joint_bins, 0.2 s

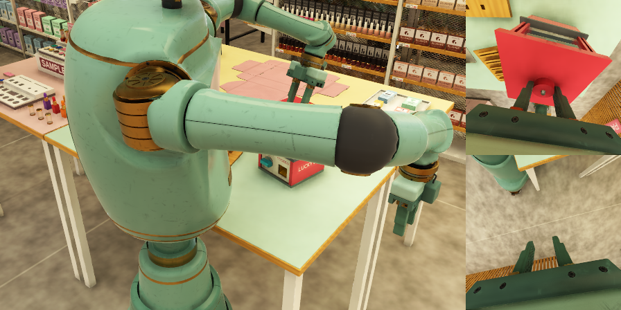R joints 99 24 -114 85 -106 81 -108, 507 -130 223, 0 0 -100, 61 80 0, 37. L joints 77 82 -89 106 138 -104 -83, 320 398 232, -29 -27 -92, 68 -73 0, 39. Torso joints 415. Base. Camera 206 -884 831, -5 85 -52, 100 6 0

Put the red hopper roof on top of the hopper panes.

128 128 128 128 128 128 128 85 126 126 127 127 125 131 126 1 128 128 128 128
